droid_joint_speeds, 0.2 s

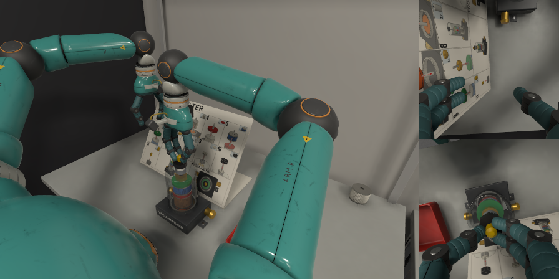R joints 125 32 -67 91 107 -99 15, 411 61 217, 0 1 -100, 28 96 1, 7, tips 0 -12 146, 12 12 147, -12 12 147. L joints 137 72 -102 85 -62 92 -156, 530 265 236, -1 0 -100, -97 24 1, 64, tips 0 41 145, 12 -39 147, -12 -40 147. Torso joints 429. Base. Camera 0 -261 563, 76 43 -50, 49 -87 0

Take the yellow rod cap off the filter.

[0.00, 0.00, 0.00, 0.00, 0.00, 0.00, 0.00, 1.00, 0.000, 0.033, -0.022, 0.000, -0.025, -0.017, 0.000, -0.025, -0.017, 0.00, 0.00, 0.00, 0.00, 0.00, 0.00, 0.00, 0.50, 0.000, 0.000, 0.000, 0.000, 0.000, 0.000, 0.000, 0.000, 0.000, 0.000, 0.000, 0.000, 0.00]
